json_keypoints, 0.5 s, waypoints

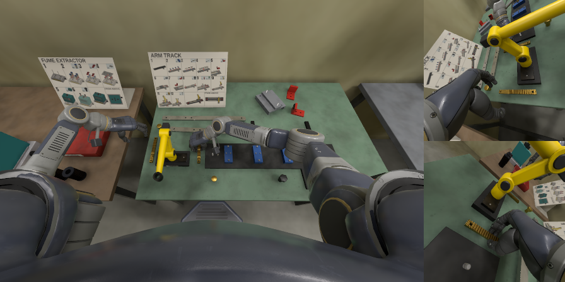R 434 72 14, 0 0 -100, -2 100 0, 11, tips 15 31 124, 23 58 125, 7 58 125, -10 40 63, -21 39 56. L 443 351 133, 0 0 -100, -50 87 0, 62, tips 15 -8 124, 24 -85 125, 7 -85 125, -10 -40 66, -21 -39 59. Base. Head 0 62. Camera 97 2 746, 47 0 -88, 0 -100 0
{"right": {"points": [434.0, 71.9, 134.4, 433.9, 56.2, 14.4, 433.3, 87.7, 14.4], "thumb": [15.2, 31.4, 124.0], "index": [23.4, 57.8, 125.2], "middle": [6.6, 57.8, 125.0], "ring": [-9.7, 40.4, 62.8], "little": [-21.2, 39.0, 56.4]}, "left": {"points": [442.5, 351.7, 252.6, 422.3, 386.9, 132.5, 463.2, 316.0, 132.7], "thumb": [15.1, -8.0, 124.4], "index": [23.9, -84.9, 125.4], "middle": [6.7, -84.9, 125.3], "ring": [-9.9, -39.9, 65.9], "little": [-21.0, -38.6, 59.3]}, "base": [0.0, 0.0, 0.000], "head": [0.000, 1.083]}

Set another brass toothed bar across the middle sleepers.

{"right": {"points": [433.5, 71.9, 161.1, 433.3, 61.6, 41.1, 432.9, 81.6, 41.1], "thumb": [16.4, 44.5, 120.2], "index": [22.2, 50.7, 122.6], "middle": [6.1, 51.9, 122.8], "ring": [-9.6, 40.4, 58.0], "little": [-20.8, 39.8, 53.1]}, "left": {"points": [442.7, 351.7, 252.5, 422.3, 387.2, 132.4, 463.5, 315.9, 132.6], "thumb": [15.1, -8.1, 124.4], "index": [23.9, -85.0, 125.4], "middle": [6.6, -85.0, 125.3], "ring": [-9.9, -40.0, 65.9], "little": [-20.7, -38.6, 59.2]}, "base": [0.1, -0.2, 0.000], "head": [0.001, 1.081]}
